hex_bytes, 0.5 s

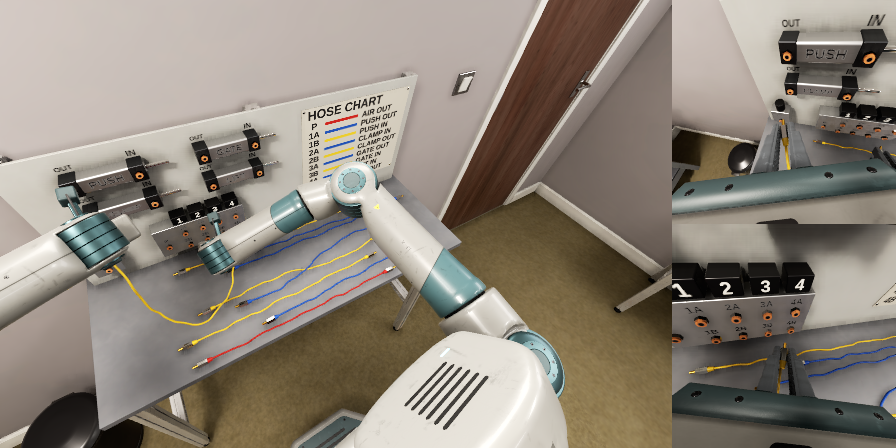R -262 769 580, -14 71 69, 98 0 20, 14. L -467 560 392, -54 71 46, 66 1 75, 14. Base. Camera 868, 5 75 65, 100 -6 0

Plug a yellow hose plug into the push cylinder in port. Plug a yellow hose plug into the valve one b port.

7213E0796A298015E3FFF8278327D25D67F9A33FFF800800800
